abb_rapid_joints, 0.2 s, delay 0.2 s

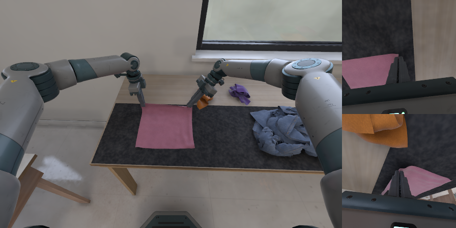R joints 87 24 -116 57 -38 63 88, 716 -109 53, -17 55 -81, -96 -27 2, 2. L joints 85 26 -99 71 93 -74 -47, 720 162 55, -2 -9 -100, 100 -3 -2, 2. Torso joints 718. Base. Head 0 49. Camera 137 0 640, 65 0 -76, 0 -100 0
T_ROB_R: MoveAbsJ [87.0,23.7,-115.8,57.0,-37.8,62.5,88.0], vmax, fine, tool0;
T_ROB_R: g_MoveTo 1.8;
T_ROB_L: MoveAbsJ [84.6,26.0,-99.3,71.3,93.5,-74.4,-47.0], vmax, fine, tool0;
T_ROB_L: g_MoveTo 1.9;
Set_torso [718.2];
Set_base [0.0,0.0,0.0];
Set_head [0.0,48.8];

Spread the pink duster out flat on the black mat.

T_ROB_R: MoveAbsJ [97.9,31.5,-121.3,80.9,-42.3,50.7,99.3], vmax, fine, tool0;
T_ROB_R: g_MoveTo 0.0;
T_ROB_L: MoveAbsJ [89.8,33.7,-99.3,91.9,89.0,-75.0,-33.6], vmax, fine, tool0;
T_ROB_L: g_MoveTo 0.0;
Set_base [-0.1,0.0,0.0];
